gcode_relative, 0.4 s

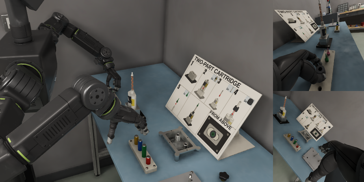R 370 -342 284, 0 0 -100, 91 42 0, 81, tips 13 -10 103, 18 89 104, 3 90 105, -11 90 102, -24 88 86. L 350 349 39, -27 -38 -88, -82 57 0, 25, tips 13 -20 104, 20 -57 105, 5 -57 105, -8 -33 55, -18 -33 50. Camera 329 -943 772, 11 86 -50, 99 -12 0

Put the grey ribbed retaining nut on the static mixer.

T2 G91 G1 X0.0 Y0.0 Z0.0 A0.0 B0.0 C0.0 S8.1
T2 M100 (thumb) 0.1 -1.5 -0.7
T2 M100 (index) 0.0 4.6 0.1
T2 M100 (middle) 0.1 0.2 -0.5
